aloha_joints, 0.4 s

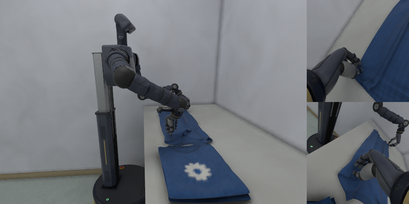R joints 55 66 -87 94 116 -61 -98, 388 -291 55, -1 2 -100, -32 95 2, 14, tips 15 32 125, 21 61 126, 4 61 126, -12 61 122, -27 64 109. L joints 8 10 8 97 27 -73 -29, 530 274 39, 2 0 -100, -93 37 -2, 7, tips 15 -35 124, 21 -58 125, 4 -58 125, -13 -54 121, -28 -56 110. Torso joints 802. Base. Camera 378 -1178 447, -9 97 -23, 100 9 -2
[0.140, 0.177, 0.142, 1.697, 0.467, -1.268, -0.501, 0.08, 0.015, -0.035, 0.124, 0.021, -0.058, 0.125, 0.004, -0.058, 0.125, -0.013, -0.054, 0.121, -0.028, -0.056, 0.110, 0.966, 1.152, -1.523, 1.646, 2.024, -1.057, -1.707, 0.14, 0.015, 0.032, 0.125, 0.021, 0.061, 0.126, 0.004, 0.061, 0.126, -0.012, 0.061, 0.122, -0.027, 0.064, 0.109, 0.802, 0.000, 0.000, 0.000]

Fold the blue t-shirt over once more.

[0.154, 0.247, 0.099, 1.722, 0.537, -1.297, -0.470, 0.14, 0.015, -0.033, 0.125, 0.021, -0.061, 0.126, 0.004, -0.061, 0.126, -0.013, -0.062, 0.122, -0.027, -0.063, 0.110, 0.999, 1.165, -1.522, 1.738, 1.992, -1.039, -1.598, 0.13, 0.015, 0.033, 0.125, 0.021, 0.061, 0.125, 0.004, 0.061, 0.126, -0.012, 0.061, 0.122, -0.027, 0.063, 0.109, 0.802, 0.000, 0.000, 0.000]
